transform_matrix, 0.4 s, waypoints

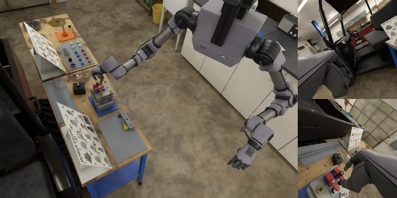R 415 -563 251, 0 0 -100, -5 -100 0, 12, tips 15 27 124, 22 66 126, 5 44 74, -11 40 66, -27 38 59. L 436 358 280, 32 -14 -94, -94 9 -34, 0, tips 21 -44 80, 20 -47 125, 5 -44 74, -11 -40 66, -27 -37 60. Base. Camera 1036 167 1256, -55 -30 -78, -57 81 9
right matrix: 0.999 -0.053 -0.004 0.415 -0.053 -0.999 -0.003 -0.563 -0.004 0.004 -1.000 0.251; gripper: 0.012; thumb: 0.015 0.027 0.124; index: 0.022 0.066 0.126; middle: 0.005 0.044 0.074; ring: -0.011 0.040 0.066; little: -0.027 0.038 0.059
left matrix: -0.136 -0.937 0.323 0.436 -0.985 0.094 -0.143 0.358 0.103 -0.338 -0.935 0.280; gripper: 0.000; thumb: 0.021 -0.044 0.080; index: 0.020 -0.047 0.125; middle: 0.005 -0.044 0.074; ring: -0.011 -0.040 0.066; little: -0.027 -0.037 0.060
base: 0.000 0.000 0.000

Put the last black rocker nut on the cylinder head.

right matrix: 0.967 -0.256 -0.010 0.426 -0.256 -0.967 0.001 -0.463 -0.010 0.001 -1.000 0.227
left matrix: -0.136 -0.936 0.323 0.436 -0.985 0.094 -0.143 0.359 0.103 -0.338 -0.936 0.280; thumb: 0.021 -0.045 0.081; index: 0.021 -0.047 0.125
